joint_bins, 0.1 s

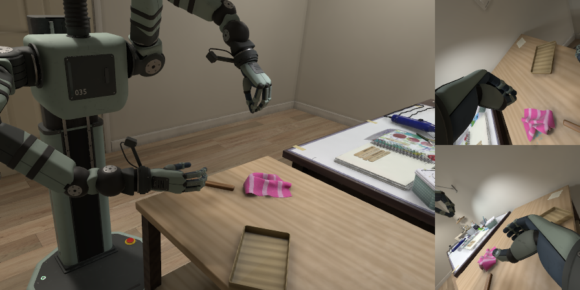R joints 83 27 56 90 -35 0 -8, 529 83 148, -18 98 -5, 98 18 -1, 39, tips 12 13 104, 18 65 105, 3 65 105, -10 66 102. L joints 153 -17 -35 108 -39 -11 7, 536 264 276, 0 0 -100, -100 -1 0, 0, tips 12 -34 103, 18 -42 105, 3 -40 104, -10 -42 103. Torso joints 665. Camera 1144 -388 544, -69 61 -39, 64 76 5

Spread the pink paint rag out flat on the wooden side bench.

127 127 128 127 127 128 128 125 128 128 128 128 128 128 128 128 128 128 128 128 131 128 131 130 130 127 127 0 128 128 128 128 128 128 129 128 128 128 128 128 129
